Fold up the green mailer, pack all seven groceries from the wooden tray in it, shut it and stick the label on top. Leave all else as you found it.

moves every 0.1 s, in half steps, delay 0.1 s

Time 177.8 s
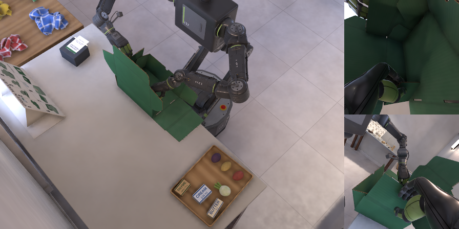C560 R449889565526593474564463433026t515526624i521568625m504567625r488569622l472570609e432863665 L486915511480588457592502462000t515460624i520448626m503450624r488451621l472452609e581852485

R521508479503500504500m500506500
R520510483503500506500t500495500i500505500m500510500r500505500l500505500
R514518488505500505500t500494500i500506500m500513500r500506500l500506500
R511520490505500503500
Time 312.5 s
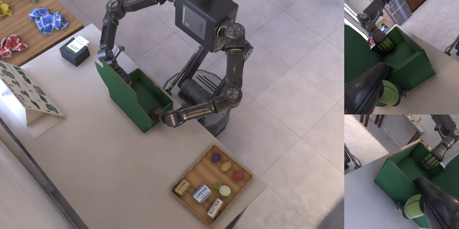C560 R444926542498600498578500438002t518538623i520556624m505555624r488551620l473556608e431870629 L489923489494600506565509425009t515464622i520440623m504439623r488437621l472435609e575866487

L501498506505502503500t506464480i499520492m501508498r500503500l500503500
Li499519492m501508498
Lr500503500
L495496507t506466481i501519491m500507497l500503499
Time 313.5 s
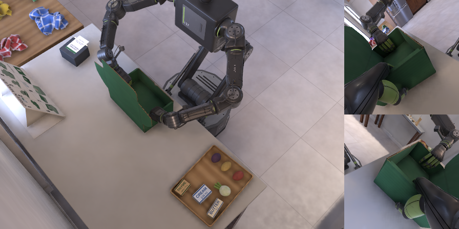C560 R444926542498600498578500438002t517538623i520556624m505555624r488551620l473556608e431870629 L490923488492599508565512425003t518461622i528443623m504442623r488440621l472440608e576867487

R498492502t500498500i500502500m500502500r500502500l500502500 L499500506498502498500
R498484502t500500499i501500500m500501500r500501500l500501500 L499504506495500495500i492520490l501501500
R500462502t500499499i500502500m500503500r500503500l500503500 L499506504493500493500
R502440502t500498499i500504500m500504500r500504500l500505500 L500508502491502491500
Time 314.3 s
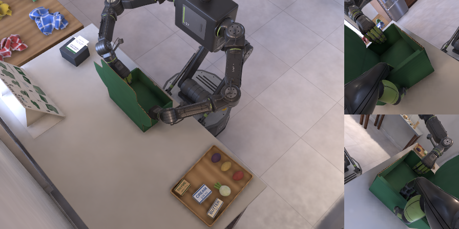C560 R444910542498600497578500438031t516523624i520570625m505568624r488566621l473568609e429863630 L489924489499600500565500424003t517459622i523442624m504441622r487441621l473440608e573865487

R502444498t500501501i501501501
R502458498 L502524498t504465479i497517493m501506498
R500480500t500502500
hold
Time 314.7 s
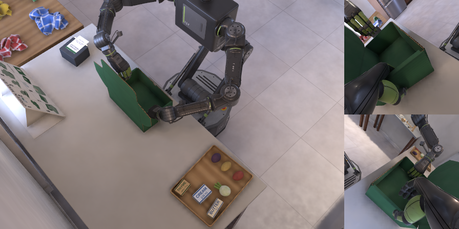C560 R444898542498600498578500438038t515519625i521573626m504573625r487573621l473575609e429858629 L489924489501600497565497424003t517460622i522442623m504441622r487442621l473440608e573864487

R498500498
hold
R500498498500502500500t500501500i500499500
R509498495500510500500
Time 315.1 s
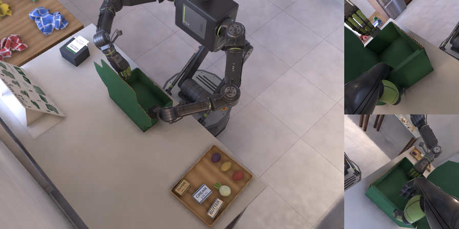C560 R444897542498600498578500438037t515520624i521573626m504573625r487573621l473575609e429857629 L489924489500600497564497424003t517459621i520441624m505441623r487441621l473440608e573864487

R519498489500518500500i500498500r500498500l500498500
R530496483500524498500t500501500m500499500
R537494478500530498500r500498500l500498500e498488502
R541494475500534498500t500506499i500496499m500498499e498484500
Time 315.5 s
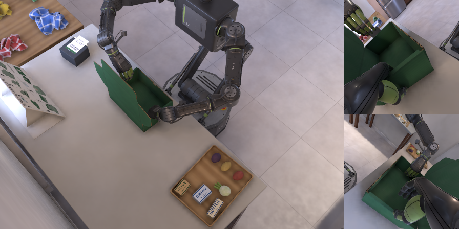C560 R448896540499600498570499429035t515521624i521571626m504573625r487572621l473574609e429857630 L489924489500600497564497423003t517459621i520441624m505441623r487441621l473440608e573864487

R541496475498534498500t500503500i500498500m500497500r500498500l500498500
R541498477498534498500t500507499i500495499m500498500
R541496475500534498500t500501500i500499500m500497500r500498500l500498500
R541496475500534498500t500506499i500496499m500499500
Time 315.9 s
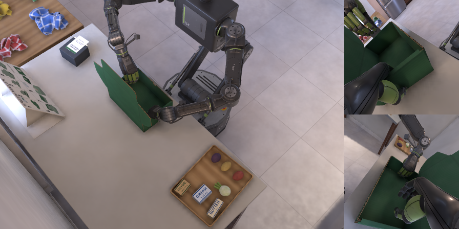C560 R457895535499600497550498413028t516526624i521568625m504570625r487570621l473572609e428854629 L489924489500600497564497423003t517459621i520441624m505441623r487441621l473440608e573864487

R541496477500534498500t499499500i500500501m500497500r500498500l500498500
R541496477500534498500t500504500i500498500m500499500
R541496477498534498500t500499501i500500501m500497500r500498500l500497500
R541496477498534498500t500505499i500497499m500499500l500498500
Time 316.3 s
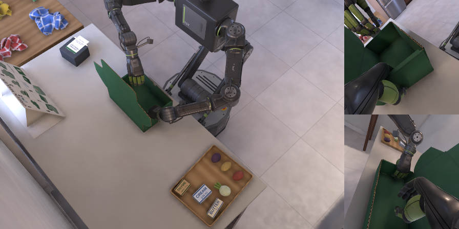C560 R466895530499600498527498404023t515528624i521566625m504568625r487568621l473570609e429851624 L489924489500600497564497423003t517459621i520441624m505441623r487441621l473440608e573864487

R539494478500536498500t500499500i500499500m500498500r500498500l500498500
R541494477500536498500t500504499i500497499e517484451
R543496475500534498500t500499501i500499500m500497500r500497501l500498500
R542498471500534498500t500505499i500497499m500499499
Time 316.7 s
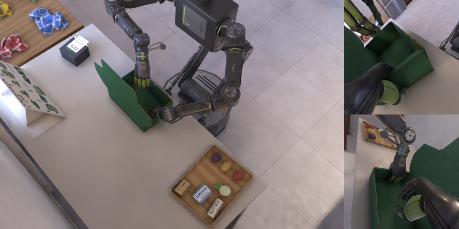C560 R476894525500600497501497400019t515530624i521564625m504566625r487566621l472568609e432849615 L489924489500600497564497423003t517459621i520441624m505441623r487441621l473440608e573864487

R544500469498534498500t500500501i500499501m500497500r500497500l500497500
R545502467497534496500t500506499i500497500m500498500l500498500
R545504467499534496500t500499501i500499501m500498501r500498500l500498500
R548506468499534496500t500506499i499496499m500499500r500499500
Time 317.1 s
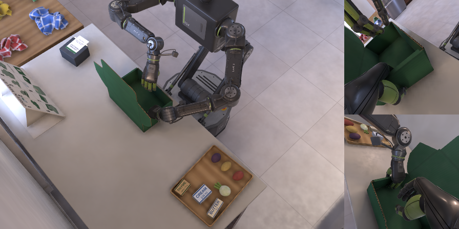C560 R486894519500600496476496403014t515533624i521562625m504563625r487563622l472565609e439848601 L489924489500600497564497423003t517459621i520441624m505441623r487441621l473440608e573865487

R548510468499534496500t500497501i500501500m500501500r500498500l500498500
R549518462499532496500t500503499i500498499m500499499r500499500
R546524456498530498500t500497501i500501501m500498501e563510438
R533524463498522498500m500498500e551508454
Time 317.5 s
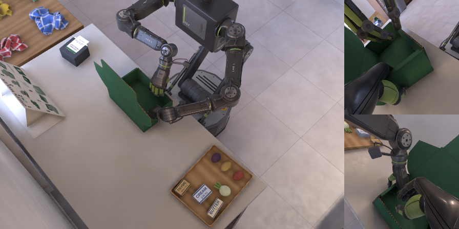C560 R497896511502600495452497412012t515535624i521560625m504563625r487561622l472563609e450850587 L489924489500600497564498423003t517459621i520441624m505441623r487441621l473440608e573865487

R518520473498512500500
R506514489500506500500
hold
hold
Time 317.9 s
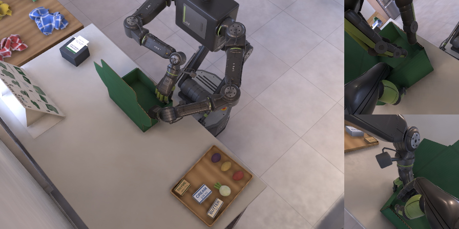C560 R502900505502600494442497418012t515533625i521560626m504560625r487561622l472563609e458852580 L489924489500600497564498423003t517459621i520441624m505441623r487441621l473440608e572864487

hold
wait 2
R496500499
hold
hold
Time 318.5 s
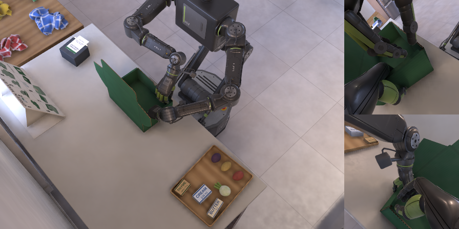C560 R502900505502600494442497418012t515533625i521560626m504560625r487561622l472563609e458852580 L489924489500600497564498423003t517459621i520441624m505441623r487441621l473440608e572864487

R496500501
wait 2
R496508501
R494518503
R494522503
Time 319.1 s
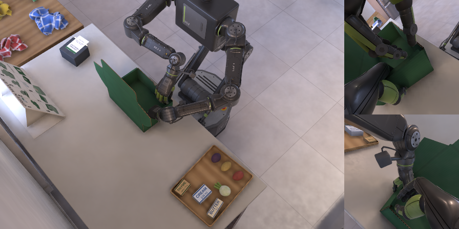C560 R501902505502600494442497419012t515533625i521560626m504560625r487561622l472563609e458852580 L489924489500600497564498423003t517459621i520441624m505441623r487441621l473440608e572864487

R496520501
R498526502
R499532504i500503500
R501536504i501504501
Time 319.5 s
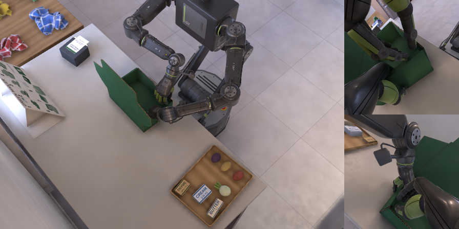C560 R501903504502600492442494419011t515533625i521557625m504560625r487561622l472563609e457854581 L489924489500600497564497424003t517459621i519441624m505440623r487441621l473440608e572864487

R501538506i501505501
hold
Ri501507503
hold
Ri500508504
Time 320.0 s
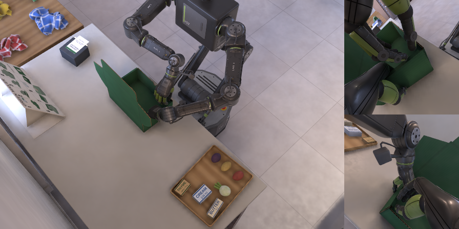C560 R500904504502600491442493419011t515533625i521557623m504560625r487561622l472563609e457855581 L489924489500600497564497424003t517458621i519440624m505440623r487441621l473440608e572864487

Ri500509505
Lt503474486i501515494m500506498r501504499
Ri501510504 L498514500t501491496i500505498m500502499r500501500
R501538506i501511503 L498508502502498498500t500501500i500499500m500499500r500499500l500499500
Ri501512503 L499502506509496503500t500503500i499497500m500497500r500497500l500496500
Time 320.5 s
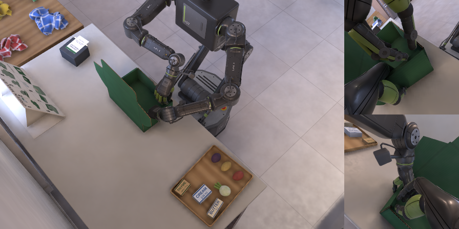C560 R501903504502600491442493419011t515533625i521557625m504560625r487561622l472563609e457855581 L489924489501600497565497424004t517459621i521440624m504440623r487440622l473440608e572864487

Ri501513503 L501496506514496510500t500504500i499495500m500495500r500495500l500494500
Ri501515504 L501494506509496509500t500510501i500492501m500493501r500492500l500491501
R501534508i501516504 Lt499512502i501495501m500495502l499493501
R501520508i501516504 L500498500t499513502
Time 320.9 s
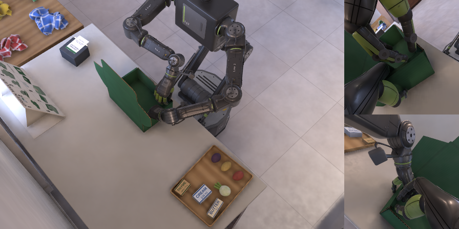C560 R501903504502600491442494419010t515533625i521556624m504560625r487561622l472563609e457855581 L489924490496600503566505425016t516466622i519435624m504435623r487435621l473434609e575865487

R497504507t500496499i501521503m500505500r500504500l500504500 Lt499506501
R493482509506496501500t500496500i500522503 Lt500500501i501499500m500499500r500499500l500499500
R485462519504494501500t500495500i500521501m500505500r500505500l500505500e482472513
R472452539503484504500t500493500i499504498m500507500r500507500l500507500e461466532
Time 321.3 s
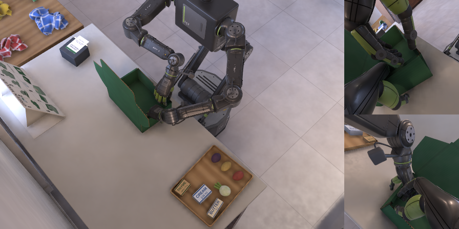C560 R500902505502600494443496418023t515530624i522574628m504564625r487564622l472566609e457854581 L489924490496600503567505426029t515477624i521432625m504432625r487431621l472430609e575865487

R452460558501476506500i500493498m500505500e442472556
R441472566501474506500t500491500i500495498m500508500r500508500l500509500
R437476566501474506500t500493500i500499499m500506500r500507500l500507500
R436488571503478504500r500505500
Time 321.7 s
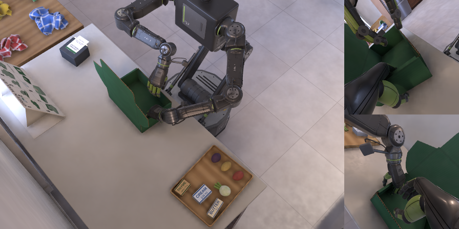C560 R491894515499600495456495410034t515523624i521574626m504571625r487571622l472573609e445848593 L489923490496600503567505426028t515475625i521432625m504431625r487431621l473430609e575864487

R434492573500484500500t500497500m500503500
R435494577500486500500e449498603
R437494579500488500500r500501500l500501500e458494608
R439494578500488500500t500499500e467498610
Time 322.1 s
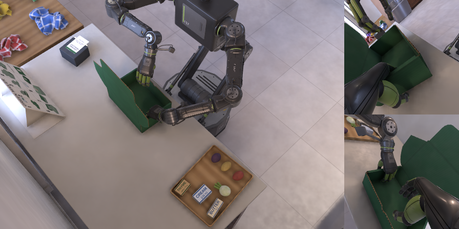C560 R476892530498600495469494405043t515518624i521576625m504576625r487576622l472578609e433847614 L489924490496600503567505426028t515475625i521432625m504431625r487431621l473430609e576865487

R437494577500488500500t500499500i500501500m500501500r500501500l500501500e475500615
R437496577500488500500e484500618
R437494579500488500500t500499500m500501500r500501500l500501500
R437492579500488500500t500499500
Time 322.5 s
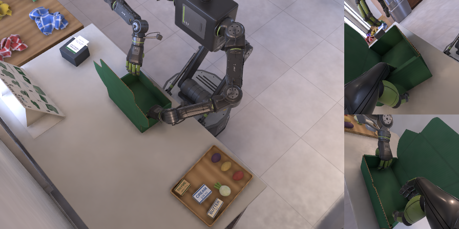C560 R463891547498600494478494403045t515517624i521577625m504577625r487577622l472579609e427847639 L489924490496600503567505426028t515475625i521432625m504431625r487431621l473430609e576865487

R435494577500488500500i500501500m500501500r500501500l501501500
R437494577500488500500t500499500
R439494576500488500500t500499500i500501500m500501500r500501500l500501500
R437494577498488500500
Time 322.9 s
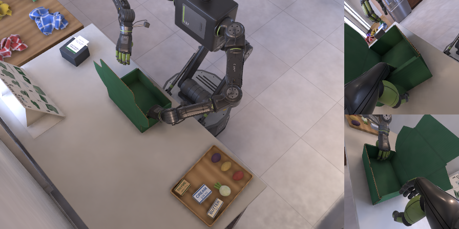C560 R448890563499600493487493401046t515516624i521578625m504578625r487578622l473580609e430847664 L489924490496600503567505426028t515475625i521432625m504431625r487431621l473430609e576865487

R435494577498488500500t500498500i500501500m500501500r500501500l500501500
R435494577500488500500
R435492577500488500500i500502500m500501500r500501500l500501500
R435494575500488500500r500501500
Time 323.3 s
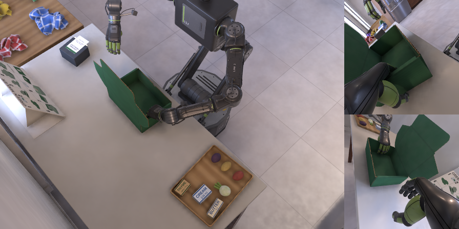C560 R434889580500600492495492400049t515515624i521578625m504579625r487579622l472581610e438847683 L489924490496600503567505426028t515475625i521432625m504431625r487431621l473430609e575865487

R437494575500488500500t500499500m500501500r500502500l500501500
R439494576500486502500
R441494574500488502500
R456496557500490500500
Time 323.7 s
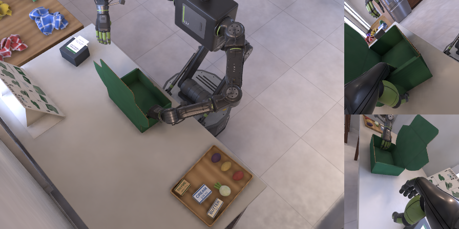C560 R420888596500600491504491400051t515514624i521580625m504580625r487581622l472582610e445847693 L489924490496600503567505426028t515475625i521432625m504431625r487431621l473430609e575865487

R473496537
R489496518
R499498504500498502500
R502498500
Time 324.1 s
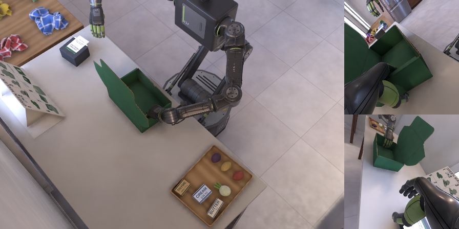C560 R413887605501600491509491401051t515514624i521580625m504580625r487581622l472582610e447846696 L489924490496600503567505426028t515475625i521432625m504431625r487431621l473430609e575865487

hold
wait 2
R506498499
R508496501 L504500499
R506496501
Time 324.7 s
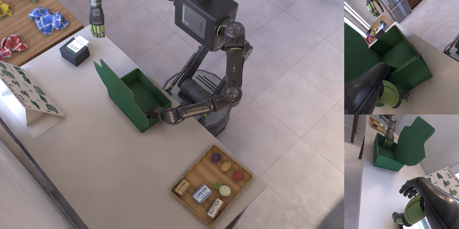C560 R413888605500600491510491401051t515514624i521580625m504580625r487581622l472582610e447846696 L489924490496600503567505426028t515475625i521432625m504431625r487431621l473430609e575865487

hold
hold
L511498490
L521498479
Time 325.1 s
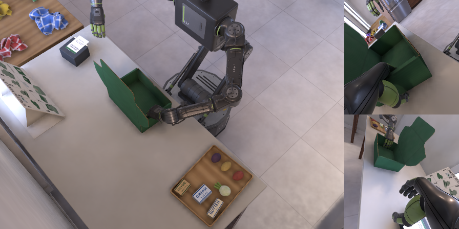C560 R413887605500600491510491401051t515514624i521580625m504580625r487581622l472582610e447846696 L489924490496600503567505426028t515475625i521432625m504431625r487431621l473430609e575865487

L532498469
L539498462
L540498459
L541498463
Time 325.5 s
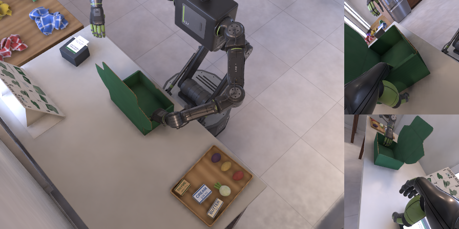C560 R413887605500600491510491401051t515514624i521580625m504580625r487581622l472582610e447846696 L495924484496600503567505426028t515475625i521432625m504431625r487431621l473429609e579865487

L541498463l500499500
L539500464e516492498
L539500462
L537498462
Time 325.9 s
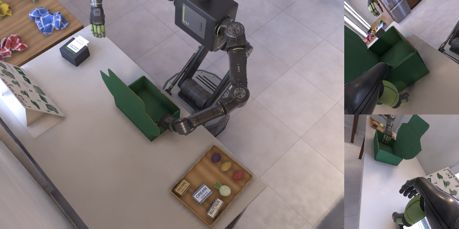C560 R413887605500600491510491401051t515514624i521580625m504580625r487581622l472582610e447846696 L503924476496600503567505426028t515475625i521431625m504431625r487431621l472429609e584864487

L528498471
L520498483
L511498492
Ll500501499
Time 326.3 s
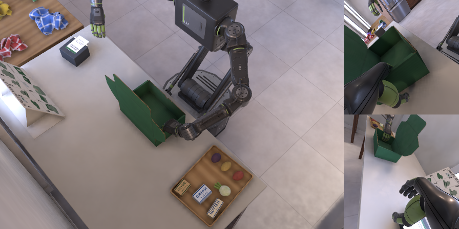C560 R413887605500600491510491401051t515514624i521580625m504580625r487581622l472582610e447847696 L509924470496600503567505426028t515475625i521431625m504431625r487431621l472429609e586864487

hold
hold
L497476509t500504500i500497501m500496501r500496500l500496500
L492452513t500506500i500495501m500495501r500495500l500494501
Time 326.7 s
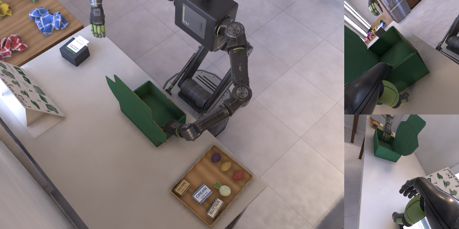C560 R413887605500600491510491401051t515514624i521580625m504580625r487581622l472582610e447847696 L509923470496600503567505426028t515475625i521431625m504431625r487431621l473430608e586864487

L494424513i500495500m500495500
L502408510t500504500i500496500m500496500r500496500l500496500e509460493
L513402506l500498500
L527412504t500503500i500496500m500497500r500496500l500497500
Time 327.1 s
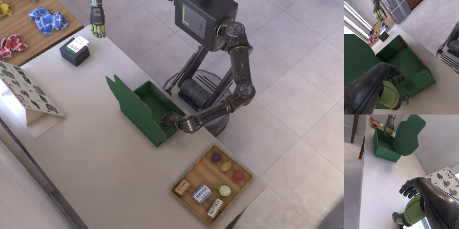C560 R413887605500600491510491401051t515514624i521580625m504580625r487581622l472582610e447847696 L508907472496600503567505426040t515481625i521426626m504425625r487425621l472423609e588858486

L554440506500496498500t500503500
L578468508497492496500t500504500i500496500m500496500r500496500l500496500
L593482510497490496500
L597486511497490496500t500503500i500497500m500497500r500497500l500497500
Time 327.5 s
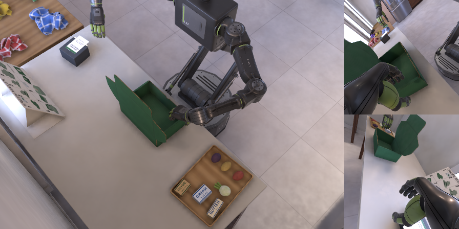C560 R413887605500600491510491401051t515514624i521580625m504580625r487581622l472582610e447847696 L521896473498600501570502428047t515484625i521422626m504422625r487421621l472419609e599853487

L597492511497492496500
L597500511t500502500m500498500l500499500
L595508514500498498500
L593512512l500499500
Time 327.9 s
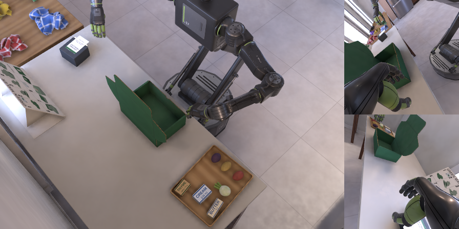C560 R413887605500600491510491401051t515514624i521580625m504580625r487581622l472582610e447847696 L542895476499600499573500432052t515486625i521419626m504419625r487419621l472417609e619850494

L593514510
L590514508
L570510505
L547506503
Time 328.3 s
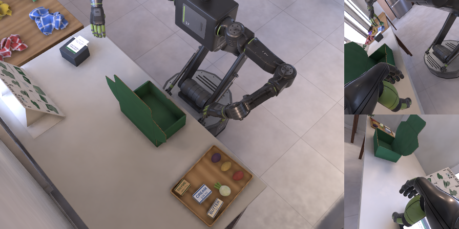C560 R414887605500600491510491401051t515514624i521580625m504580625r487581622l472582610e447847696 L562898478500600499573500432053t515487625i521419626m504419625r487419621l472416609e634847503

L522504501
hold
hold
hold
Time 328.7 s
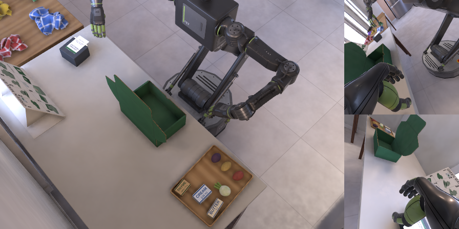C560 R414887605500600491510491401051t515514624i521580625m504580625r487581622l472582610e447847696 L566899478500600499573500432053t515487625i521419626m504419625r487419621l472416609e637846507

hold
hold
hold
L498498500
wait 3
B501503500
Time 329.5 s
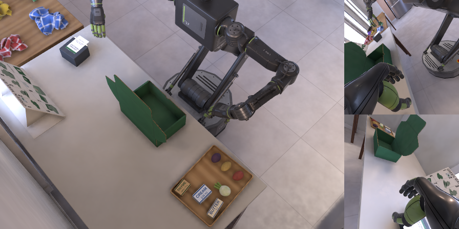C560 R414887605500600491510491401051t515514624i521580625m504580625r487581622l472582610e447847696 L566899478500600499573500432053t515487625i521419626m504419625r487419621l472416609e637846506

B505510500
B511521500
R503498491502500500500 B517532500
B522541500
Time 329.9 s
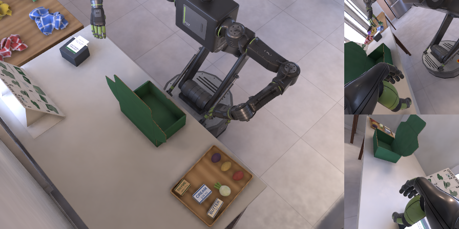C560 R415887602500600491510491401051t515514624i521580625m504580625r487581622l472582610e449847691 L567898475500600498573499432053t515487625i521419626m504419625r487419621l472416609e639846502

B526548500
B529553499
B530556499
B530556500
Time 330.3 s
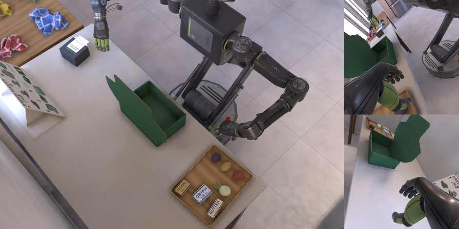C560 R421887578500600492510492401051t515514624i521580625m504580625r487581622l472582610e455847669 L573899451500600499573500432053t515487625i521419626m504419625r487419621l472416609e645846480

B529555500
B527551500
B524545500
B519536500
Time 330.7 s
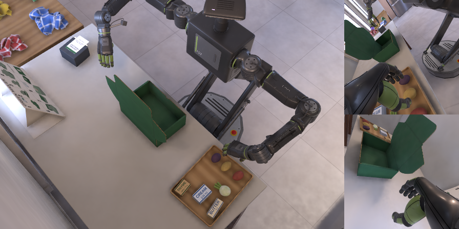C560 R429887552500600492509492401051t515514624i521580625m504580625r487581622l472582610e462847644 L581899425500600499573500432053t515487625i521419626m504419625r487419621l472416609e652846454

B514526499
B508516500
hold
hold
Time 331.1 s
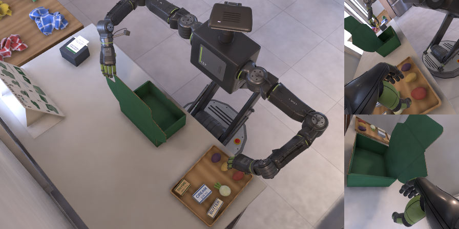C560 R433887539500600492509492401051t515514624i521580625m504580625r487581622l472582610e467847631 L584899412500600500573500432053t515487625i521419626m504419625r487419621l472416609e656846441

hold
R500498500
hold
hold
